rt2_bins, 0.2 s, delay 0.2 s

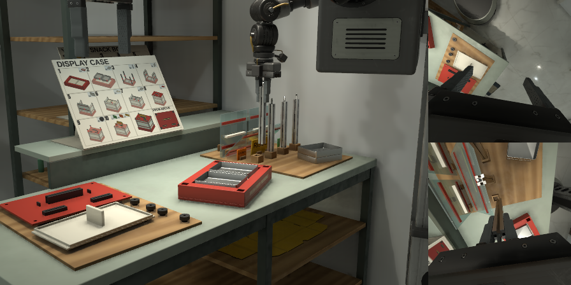R 430 -475 231, 0 0 -100, -95 33 0, 18. L 432 420 427, 0 0 -100, 0 100 0, 110. Base. Camera -50 1121 454, 37 -90 -22, -92 -38 0

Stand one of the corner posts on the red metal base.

0 131 144 130 128 128 132 255 128 128 128 128 128 128 0 128 128 128
